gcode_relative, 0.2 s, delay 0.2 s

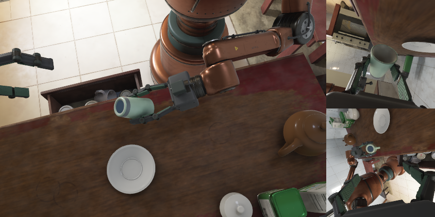R 455 -603 645, 0 71 -71, 0 -71 -71, 138. L 531 -398 502, 0 -95 -30, 100 0 -1, 63. Camera 791 -378 1218, -32 8 -95, 24 97 0

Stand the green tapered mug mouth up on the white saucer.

T2 G91 G1 X2.4 Y-1.6 Z-0.1 A1.0 B-2.5 C-1.1 S53.8
